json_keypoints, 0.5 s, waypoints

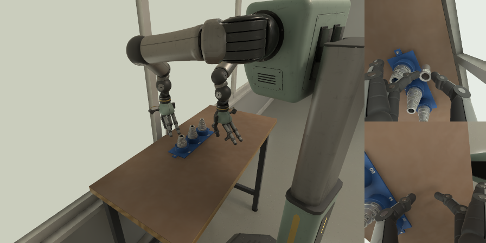R 346 -26 85, -2 0 -100, -100 0 2, 38, tips 0 -29 145, 23 101 131, 0 27 147, -23 102 129. L 569 162 121, -1 1 -100, 99 -16 -1, 20, tips 0 20 144, 23 -88 140, 0 -18 146, -23 -88 141. Base. Camera -272 716 645, 71 -55 -44, -63 -77 -5
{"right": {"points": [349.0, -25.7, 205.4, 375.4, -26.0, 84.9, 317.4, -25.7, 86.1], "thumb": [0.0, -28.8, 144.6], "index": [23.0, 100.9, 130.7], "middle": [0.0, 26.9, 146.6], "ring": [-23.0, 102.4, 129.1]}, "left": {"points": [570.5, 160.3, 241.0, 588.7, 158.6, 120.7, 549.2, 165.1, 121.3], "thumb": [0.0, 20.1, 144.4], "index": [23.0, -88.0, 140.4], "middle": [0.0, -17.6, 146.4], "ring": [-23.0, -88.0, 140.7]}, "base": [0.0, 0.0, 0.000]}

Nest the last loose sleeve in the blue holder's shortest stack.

{"right": {"points": [347.6, -24.8, 206.2, 375.6, -25.4, 85.9, 316.6, -25.2, 86.6], "thumb": [0.0, -28.7, 144.6], "index": [23.0, 102.8, 129.5], "middle": [0.0, 26.6, 146.5], "ring": [-23.0, 101.6, 129.8]}, "left": {"points": [490.1, 135.2, 271.0, 500.3, 135.4, 150.7, 475.2, 135.4, 151.2], "thumb": [0.0, 11.1, 141.2], "index": [23.0, -81.2, 144.2], "middle": [0.0, -3.5, 141.0], "ring": [-23.0, -88.7, 139.9]}, "base": [0.2, 0.0, 0.000]}
